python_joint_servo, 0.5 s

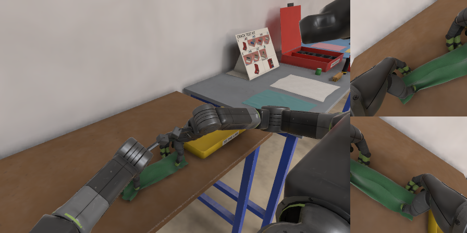R joints 75 21 -70 106 36 -88 76, 530 8 817, 0 16 -99, 100 2 0, 35, tips 15 20 125, 24 76 125, 6 63 126, -10 40 66, -22 39 59. L joints 92 53 -89 117 -129 66 -105, 528 171 817, 1 -15 -99, -100 -2 0, 27, tips 15 -25 124, 24 -67 126, 7 -67 126, -10 -40 66, -22 -39 60. Torso joints 182. Base. Camera 46 420 1353, 65 -58 -50, -67 -75 0
right.servo_j([1.314, 0.365, -1.219, 1.851, 0.633, -1.541, 1.326])
right.gripper.move(0.035)
right.move_thumb(0.015, 0.020, 0.125)
right.move_index(0.024, 0.076, 0.125)
right.move_middle(0.006, 0.063, 0.126)
right.move_ring(-0.010, 0.040, 0.066)
right.move_little(-0.022, 0.039, 0.059)
left.servo_j([1.602, 0.933, -1.557, 2.035, -2.256, 1.146, -1.830])
left.gripper.move(0.027)
left.move_thumb(0.015, -0.025, 0.124)
left.move_index(0.024, -0.067, 0.126)
left.move_middle(0.007, -0.067, 0.126)
left.move_ring(-0.010, -0.040, 0.066)
left.move_little(-0.022, -0.039, 0.060)
torso.move(0.182)
base.move(0.000, 0.000, 0.000)

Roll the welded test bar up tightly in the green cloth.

right.gripper.move(0.014)
right.move_thumb(0.017, 0.038, 0.120)
right.move_index(0.023, 0.067, 0.124)
right.move_middle(0.006, 0.051, 0.121)
right.move_ring(-0.010, 0.040, 0.064)
right.move_little(-0.021, 0.039, 0.057)
left.servo_j([1.600, 0.934, -1.559, 2.035, -2.253, 1.146, -1.829])
left.gripper.move(0.011)
left.move_thumb(0.016, -0.036, 0.123)
left.move_index(0.023, -0.057, 0.125)
left.move_middle(0.006, -0.060, 0.124)
left.move_little(-0.021, -0.039, 0.059)
